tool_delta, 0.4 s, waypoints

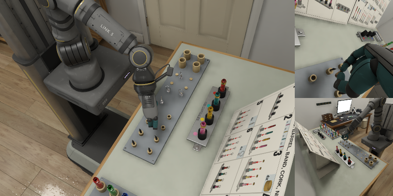R -60 709 420, 0 100 0, 3 0 -100, 0, tips 15 30 91, 16 46 92, 5 37 55. Base. Camera 1636, -9 80 59, 99 12 0

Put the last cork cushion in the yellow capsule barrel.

R580491456500500464501t501504498i501496498m500500500 B500500500
